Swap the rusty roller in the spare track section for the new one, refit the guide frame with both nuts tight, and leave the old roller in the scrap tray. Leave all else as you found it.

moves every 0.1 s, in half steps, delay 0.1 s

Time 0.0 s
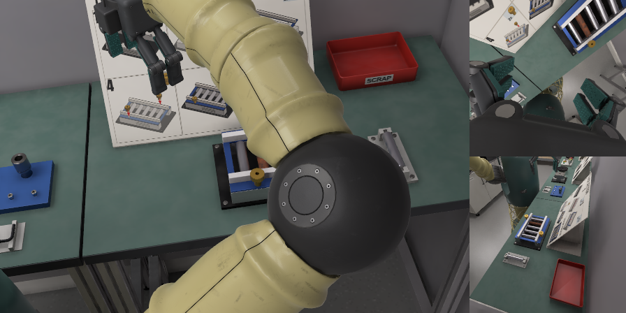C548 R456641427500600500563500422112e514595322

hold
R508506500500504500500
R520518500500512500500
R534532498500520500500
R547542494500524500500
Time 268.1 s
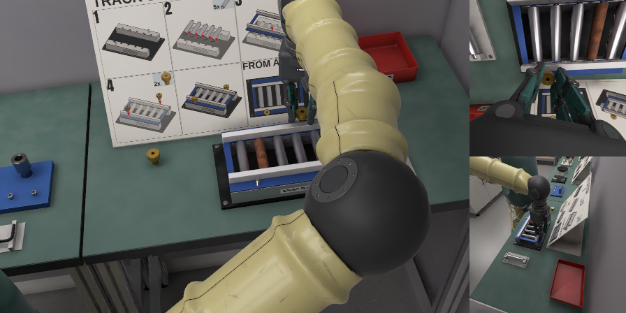C548 R519689449500600500400500508022e524613330

R499500501500422500500
R500500500500422500500
R500500500500424500500
R500500500500424500500
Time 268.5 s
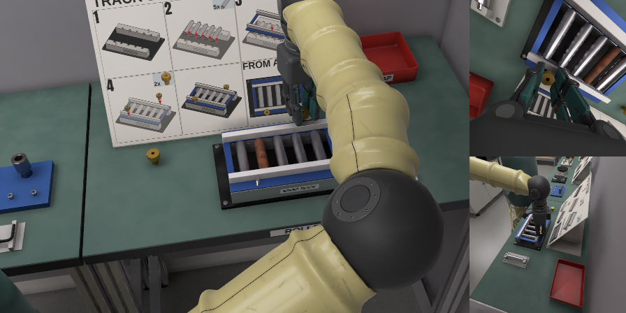C548 R519689449500600500413500451022e528619330

R499500501500422500500
R500500500500422500500
R499500499500424500500
R500500500500424500500
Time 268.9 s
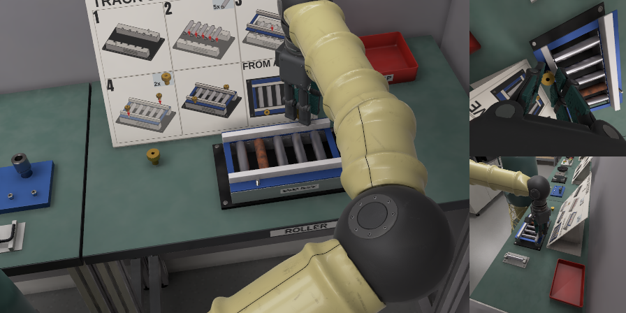C548 R519689449500600501456501410022e531624329

R499500501499422499500
R499500501499422499500
R500500500500422500500
R499500499500422500500
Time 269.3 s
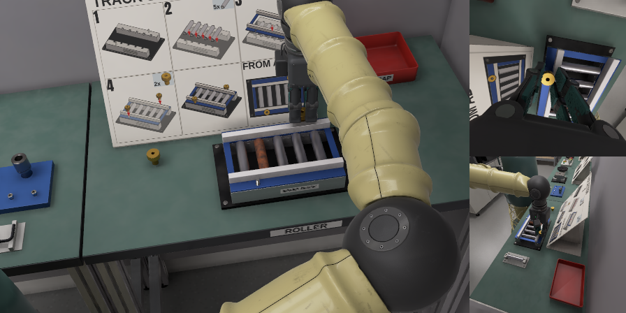C548 R519689449500600500514500401022e534629330

R500500500500424500500
R499500501500424500500
R499500501500422500500
R500500500500422500500
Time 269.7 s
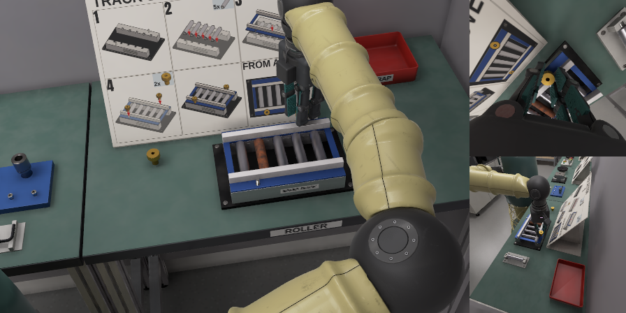C548 R519689449500600500567500426022e535634330

R500500500500424500500
R499500499500434500500
R500500500500462500500
hold
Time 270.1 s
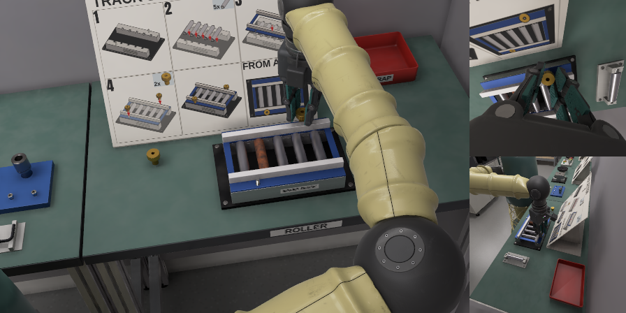C548 R519689449500600501595500469022e536637330

hold
R500500500500500500500
hold
hold
R500498500
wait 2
R497498500
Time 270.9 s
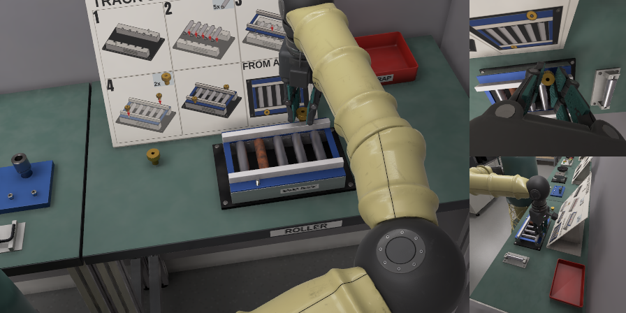C548 R520689449500600500596500471022e536637330

R497496500
hold
hold
R499498501
hold
